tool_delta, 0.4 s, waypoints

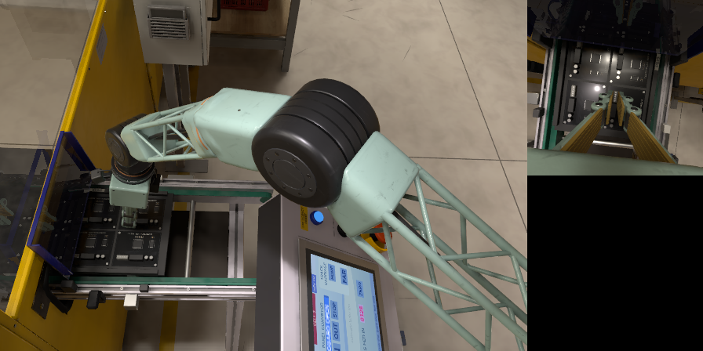R -265 1050 543, -19 98 -1, -1 1 100, 11. Camera 1171, 7 83 55, 100 -8 0

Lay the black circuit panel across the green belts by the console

R412505452505498488489
